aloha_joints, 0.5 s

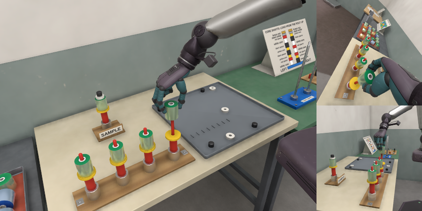R joints -44 19 11 99 33 37 -61, 294 452 228, -1 0 -100, -4 100 0, 36, tips 15 21 124, 24 73 125, 6 72 125, -10 42 56, -22 42 51. Torso joints 630. Base. Camera -308 597 628, 83 -14 -53, -21 -97 -7
[-0.771, 0.332, 0.186, 1.724, 0.576, 0.651, -1.065, 0.37, 0.015, 0.021, 0.124, 0.024, 0.073, 0.125, 0.006, 0.072, 0.125, -0.010, 0.042, 0.056, -0.022, 0.042, 0.051, 0.630, 0.000, 0.000, 0.000]

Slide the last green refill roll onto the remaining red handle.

[-0.766, 0.344, 0.193, 1.735, 0.586, 0.631, -1.083, 0.22, 0.017, 0.045, 0.117, 0.022, 0.060, 0.122, 0.005, 0.058, 0.121, -0.011, 0.042, 0.056, -0.021, 0.041, 0.052, 0.630, 0.000, 0.000, 0.000]
